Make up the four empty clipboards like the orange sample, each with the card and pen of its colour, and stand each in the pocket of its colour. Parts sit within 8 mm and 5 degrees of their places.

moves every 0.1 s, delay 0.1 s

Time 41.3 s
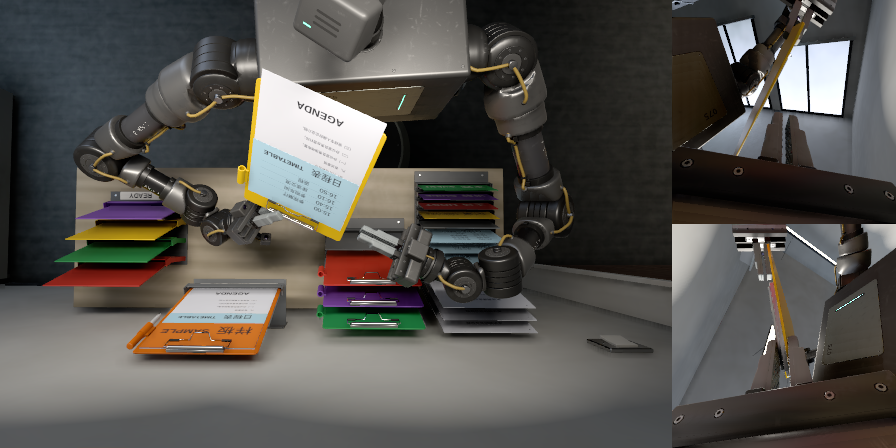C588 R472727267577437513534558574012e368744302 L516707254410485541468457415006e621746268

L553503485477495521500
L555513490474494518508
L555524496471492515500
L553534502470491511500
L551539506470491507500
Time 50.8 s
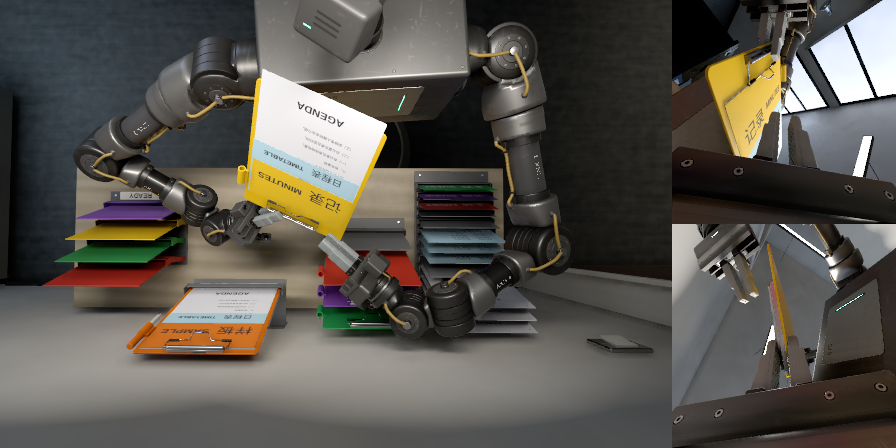C588 R472727267577437513534558574012e368744302 L492711253428503569459418461012e599716246

L481505509468515520500
L481505509468515520500
L481504509468515520500
L481505508468514520500
L481505508468514520500
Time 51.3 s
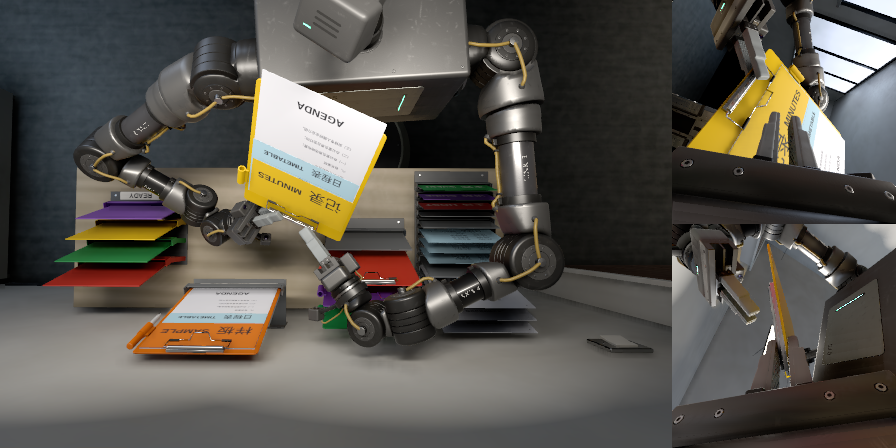C588 R472727267577437513534558574012e368744302 L482713258444522580490403520012e583693242

L482505508469514520500
L484504508472513518500
L486504507476511515500
L490503505482508511500
L493502503487505508500
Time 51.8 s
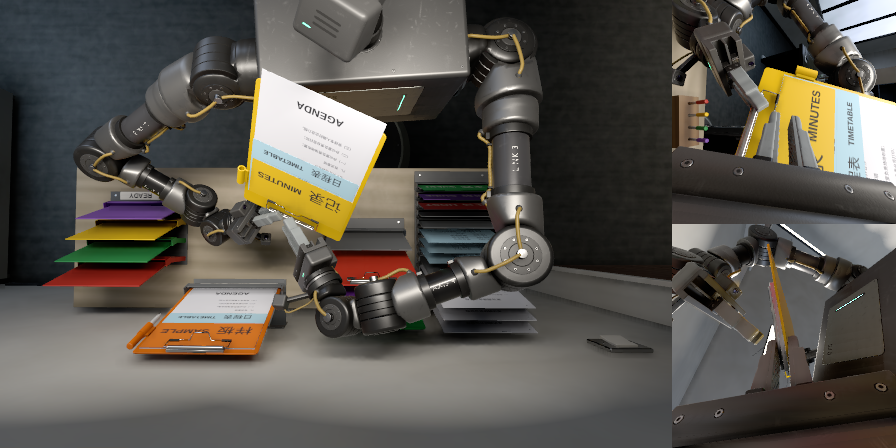C588 R472727267577437513534558574012e368744302 L474716261451544576526425560012e572677244

L497501501493503504500
hold
hold
hold
L502505506
L505510511
